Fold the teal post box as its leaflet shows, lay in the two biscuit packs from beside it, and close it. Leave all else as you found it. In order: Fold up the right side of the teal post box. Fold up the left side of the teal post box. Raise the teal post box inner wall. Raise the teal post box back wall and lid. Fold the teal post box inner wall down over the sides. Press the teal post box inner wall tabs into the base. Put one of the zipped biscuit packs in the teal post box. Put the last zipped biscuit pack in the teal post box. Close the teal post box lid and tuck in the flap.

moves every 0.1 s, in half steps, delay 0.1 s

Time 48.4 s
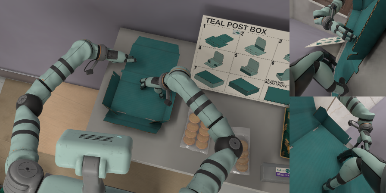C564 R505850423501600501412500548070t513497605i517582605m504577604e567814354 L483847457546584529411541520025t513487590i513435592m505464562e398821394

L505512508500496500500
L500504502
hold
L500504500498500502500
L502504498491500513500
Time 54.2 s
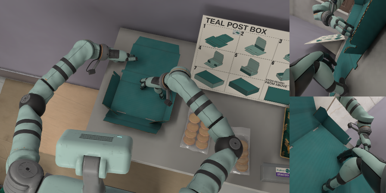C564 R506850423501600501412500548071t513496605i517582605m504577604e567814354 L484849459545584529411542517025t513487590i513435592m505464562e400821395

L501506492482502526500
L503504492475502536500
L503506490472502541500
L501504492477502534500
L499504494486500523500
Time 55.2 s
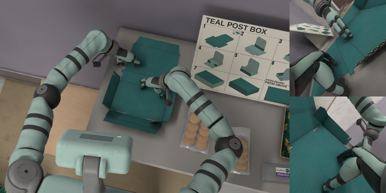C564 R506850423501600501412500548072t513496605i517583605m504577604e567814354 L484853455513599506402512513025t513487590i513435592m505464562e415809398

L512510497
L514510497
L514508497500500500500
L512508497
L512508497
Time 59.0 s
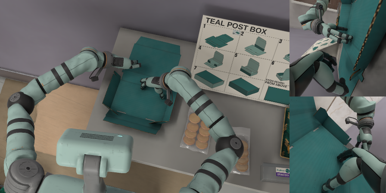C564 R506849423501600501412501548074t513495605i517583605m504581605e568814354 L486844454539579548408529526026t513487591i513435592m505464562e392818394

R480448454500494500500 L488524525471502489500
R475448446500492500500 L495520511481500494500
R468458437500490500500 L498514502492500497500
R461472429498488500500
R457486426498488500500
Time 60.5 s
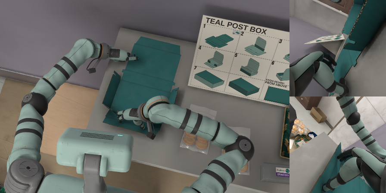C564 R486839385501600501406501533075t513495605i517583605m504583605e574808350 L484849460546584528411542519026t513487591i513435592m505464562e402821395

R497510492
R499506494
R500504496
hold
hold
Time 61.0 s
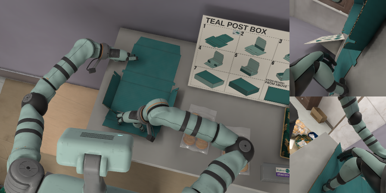C564 R486840384501600501406501533075t513495605i517583605m504583605e575809349 L484849460546584528411542519026t513487591i513435592m505464562e402821395

hold
hold
L500500496
L497500494
L497500494
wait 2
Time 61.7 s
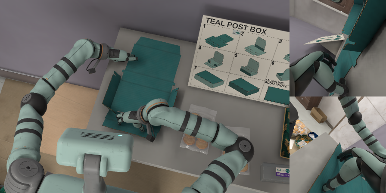C564 R486840384501600501406501533075t513495605i517583605m504583605e575809349 L484849459546584528411542519026t513487591i513435592m505464562e401821395

R499508494
R497514492
R497514492
R497512492
hold
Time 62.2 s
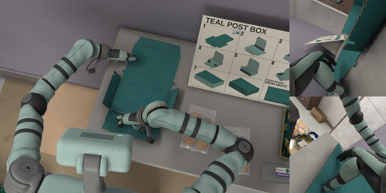C564 R486842383501600501406501533075t513495605i517583605m504583605e575810349 L484849459546584528411542519026t513487591i513435592m505464562e401821395

hold
hold
R502494502
R505486506
R505478516
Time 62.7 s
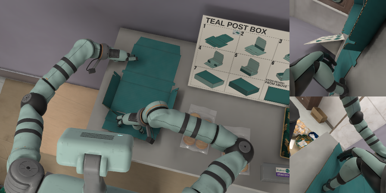C564 R486842383501600501406501533075t513495605i517583605m504583605e575810349 L484849459546584528411542519026t513487591i513435592m505464562e401821395

R508472525
R512470537
R518472546 L496500498
R534484561500510500500 L478500502500498500500
R549498576502518500500 L457500508
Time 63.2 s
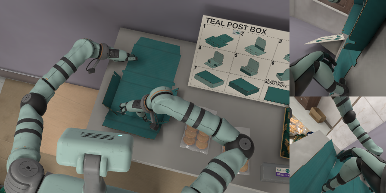C564 R490834393501600500406501534075t513495605i517583605m504583605e574805351 L483849460546584528411542519026t513487591i513435592m505464562e401821395

R554516581502518500500 L439498514500498500500e476490498
R554534581500518500500 L427498517500498500500
R554546579502516500500 L421498519500496500500
R549554572502514498500 L423500517
R530548543 L445502511
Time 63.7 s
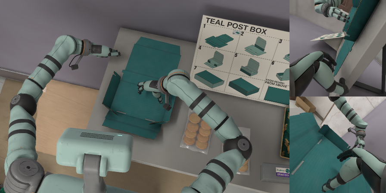C564 R505841416501600500413501549075t513495605i517583605m504583605e573808351 L465849465545584530411542516026t513487591i513435592m505464562e392820393

R509538513502504500500 L466504505500498500500
R500530500 L484500501
R500522496
R500518498
R498516500
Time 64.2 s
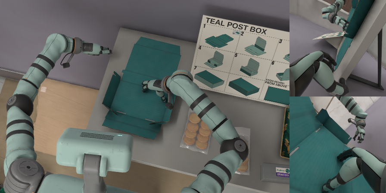C564 R507849420501600500414500551075t513495605i517583605m504583605e571813351 L458849467545584530411542516026t513487591i513435592m505464562e389820393

R482514504
R463514512498498498500t500501500
R443514517498496498500m500503502
R432514520t500503500i501501500m500505502
R426514521500496498500t500504500m500507502 L498502498
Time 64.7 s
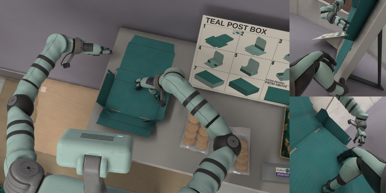C564 R499850423500600501413499550074t513493604i517583605m503577604e566814355 L458849467545584530411542516026t513487591i513435592m505464562e390820393

R426516521m500510502
R441516516498498496500m500511502
R462516506498498496500m500512501
R480516500m500513501
Rt500500501m501514501
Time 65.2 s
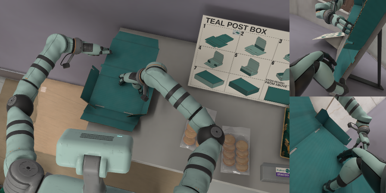C564 R484849428500600502413499548072t512496604i518584605m503578605e553814363 L458849467545584530411542516026t513487591i513435592m505464562e390820393

Rm501515501
Rt501499500m501515500
Rm501515500
hold
Rt501499500m500509499 L500502500
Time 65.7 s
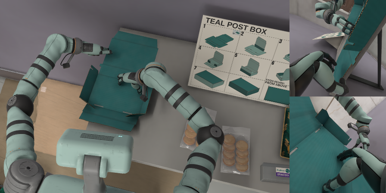C564 R484849428500600502413499548077t512496604i518584605m504588606e553814363 L458849467545584530411542516026t513487591i513435592m505464562e389820393

Rm500506499 L500502502
Rm500504499
Rm500499500
Rm500498500 L500502498
Ri499499500m500496501
Rt502501500m500495501 L504508498
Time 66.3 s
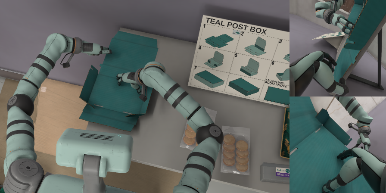C564 R484850428501600501412500548080t512495604i518584605m504592604e552814363 L458849467545584530411542516026t513487591i513435592m505464562e390820393

Rm500493501 L510518495500504500500
Rm500492501 L515524493
Rt503502501m500490502 L521524492
Rm501489502 L525518492
Rt503503501m501488502 L531508489
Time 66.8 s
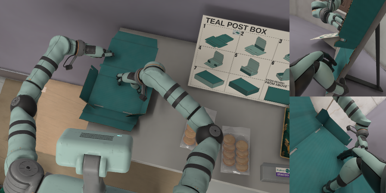C564 R483850428500600501412500548080t512494604i518583605m503590604e552814363 L461853466546584529411542517026t513487591i513435592m505464562e393822393

R504518496498500498500m501487502 L529500491
R504524496m501486502 L522496494
R504528496t503504501m501485502 L514490495
Rm501484501 L510480495e497484506
Rt503505501m501483501 L507474491506506499500
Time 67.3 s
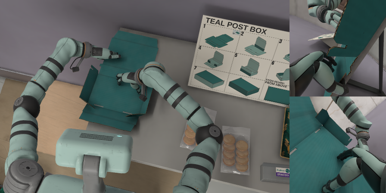C564 R483850428500600502412499548080t512493604i517582605m503589604e552814363 L467853464545584529411542517026t513487591i513435592m505464562e395822393

Rt504506501i501501500 L501472486516516499500
Rm501483501 L498468476524520496500
Rt504507502m501483502 L493466465530516495500t500499499
Rt504508502i501502500m500483502 L490470457534512497500
Rm500483502 L490478457536510497500t501499499
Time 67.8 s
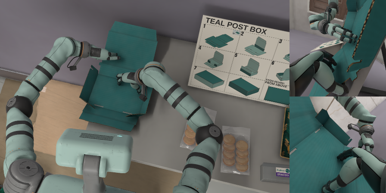C564 R483850428500600502412499548079t512493604i518582605m504585604e552814363 L467844459552577538415540535026t512488591i513435592m505464562e387822392

Rt504509502m500483502 L493486465530508497500t502499500
Rm500482502 L496492476518504498500
Rt504510502i500499500 L502500496502500500500
Rt504511502 L508508517486498501500
R506524497m501482501 L511516533472494503500
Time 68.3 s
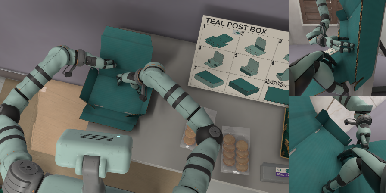C564 R483850428499600502412498548079t512493604i518584605m503585605e552814363 L465839452555567550418533547025t513487591i513435592m505464562e378824387

R506518495m501481501 L512524545464490503500
R506514495t504511502 L512528545460486504500
L510534537460476506500t500500499
R511516493t502507501 L514528523472476507500
R527516487m500490500 L526514502488488503500t499500500e521490508
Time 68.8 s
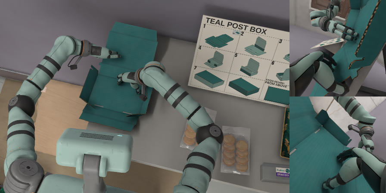C564 R483849428500600502412499548069t515499605i518583605m504578606e552814363 L468847462548582531413542524025t514487590i513435592m505464562e391821393

R547518484t500503500m500493500 L541504486t500500501
R565518482498498498500t499500500m500497500 L554502481500496500500
R573518481t497497500m499501501 L562504478t500501500
R572516479t496495499m499504501 L562504478
R560516480498498500500t496493499m499506501 L553502483500498502500
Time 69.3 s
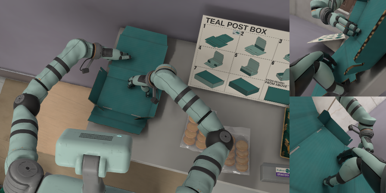C564 R495849424501600501412500547060t517504606i518583605m504571606e562814358 L479848460545584530411542516026t513487591i513435592m505464562e396820394

R543516486t496492498m500506500 L537500487t501499500
R525514492498498498500t497493498m500506500 L519502490t501499500
R512514495t497494499m500505500 L508504495
Rm499505500
Rt500499500m499505501
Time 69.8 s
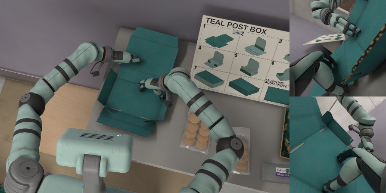C564 R505849421500600502411499546073t512495604i518583605m504580605e568815353 L488848457544584530410541516026t512488591i513435592m505464562e400820395

Rt501501500m499505501
R500502498t502496499i499505499m499512500 Lt502499500
R494486501m499513500
R497462494493500489500m499510500 Lt502499499
R510442481487500473500t500499500m500501500 Lt500499500
R525444464483496463500m500496500 Lt499500500
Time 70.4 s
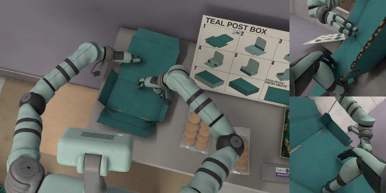C564 R505845421504600499411504546081t513490603i517588604m503592605e568811355 L488848457544584530410541516025t514487590i513435592m505464562e400820395

R535466448480486458500
R532496453485484467500
R516528476493492485500
R505544493
R502542498
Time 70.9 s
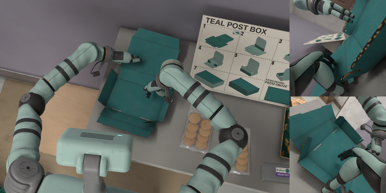C564 R512840411532594488413534536081t513490604i517588604m503589605e568798356 L488848457544584530410542516025t513487590i513435592m505464562e399820395

R500530496
R500520496
R502516496m501500500 L498494496506510497500
Rt500504501i500499500m501498501 L497484494518530494500
Rt500510502i500496501m501496501 L495478484528534495500
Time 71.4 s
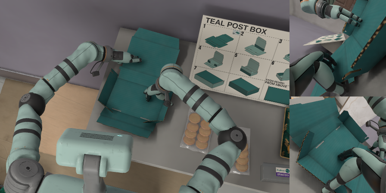C564 R512846411532594488413534536081t513490603i517588604m502587604e568802356 L488847457546583530411542519025t513487590i513435592m505464562e400821395

Rt500513503i500494502m501495502 L491474469534522497500e469502495
Rt500508502i500497501m501496501 L488474459536512495500
Rt500507501i500496501m501493501 L486480455536508495500
Rt500502500i500498500 L488488459530508497500
Rt500501500i501500500m500496501 L490492463524508498500
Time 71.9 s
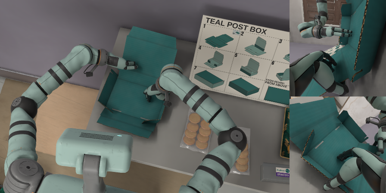C564 R512846411531594489413533536074t512497605i517583606m503584604e568803356 L485840449556569545419534548025t513487591i513435592m505464562e391823392

Rt501499500 L493496465518508500500
Ri501498500m500499500 L491498467512506503500
Ri500499500 L491498473508506501500
L494500480502504502500
L497502488500502502500
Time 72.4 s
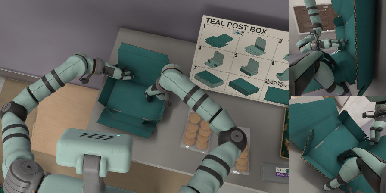C564 R512846411531594488413533536072t513497605i517584605m503580605e568803356 L483838440559561552423525558025t513487591i513435592m505464562e383825388

Lt501500500
Rt500499500m500501500
hold
hold
hold
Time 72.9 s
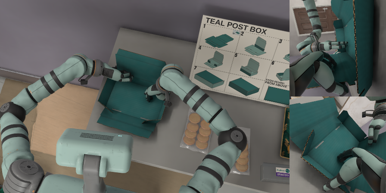C564 R512846411531594488413533536074t512496605i517584605m504580605e568803356 L482838439559562552423524559025t513487591i513435592m505464562e382825388

Lt502500500
L502500498
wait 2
Rt501504500
Rt502511500
Lt501500499
Rt501505499i501500500
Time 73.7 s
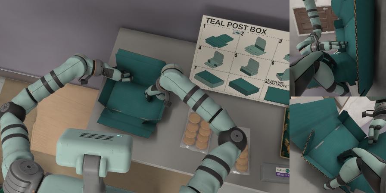C564 R512846411531594488413533536068t513501605i517584605m504580605e568803356 L482838439559562552423524559026t514487591i513435592m505464562e382825388

Rt500499499
Ri501501500
Rt501504500i500499500
hold
hold
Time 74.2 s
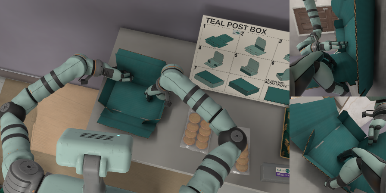C564 R512846411531594488413533536065t514504604i517584605m504580605e568803356 L482838439559562552423524559026t514487590i513435592m505464562e382825388

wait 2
Rt500501500
Ri501500501 Lt501500500
hold
Ri501500500 Lt502499500
Lt503499500
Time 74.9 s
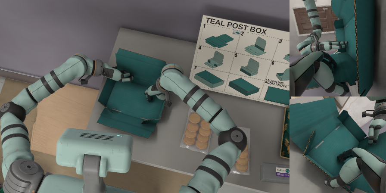C564 R512846411531594488413533536064t514506604i517584606m504580605e568803356 L482838439559562552423524559026t514487590i513435592m505464562e382825388

Rt501511501i501497501 Lt503499499m500499501
Rt501514500
Ri501499500
Rt501506500
Rt500500501i501500500
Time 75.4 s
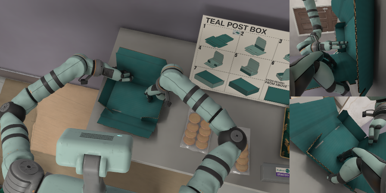C564 R512846411531594488413533536053t515516605i518583606m504580605e568803356 L482838439559562552423524559025t516487590i513435592m505463563e382825388

Ri500502500m500501500 Lt502500500
Ri500503499 Lt502501500
Lm500501500
Ri500501499
hold
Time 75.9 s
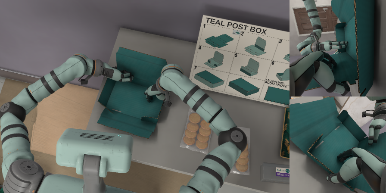C564 R512846411531594488413533536055t515515606i517584606m504581605e568803356 L482838439559562552423524559026t516487590i513435592m505463563e382825388

hold
Ri500499501 L490502501
L478502506
L467500511496500502500
L457496510490502505500e482480502
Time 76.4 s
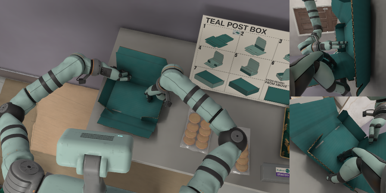C564 R512846411531594488413533536055t515515606i517584606m504581605e568803356 L479838440559562551423524559026t517488590i513435592m505464563e381825388

L453490494481506510500t499500500e480466504
L452486476471512517500t497500500e483456508
L443480465458518524500e487442511
L434478456455524530500
L437492446478530524500
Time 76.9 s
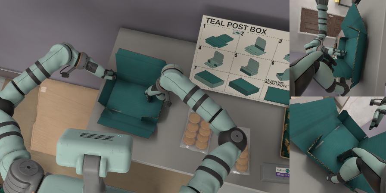C564 R512846411531594488413533536055t515515606i517584606m504581605e568803356 L464834435552581526425528560026t515487590i513435592m505464563e375815389

L448512437505536514500
L459530427528540503500
L466544421542544496500
L468550419548546496500
L471546422548544494500
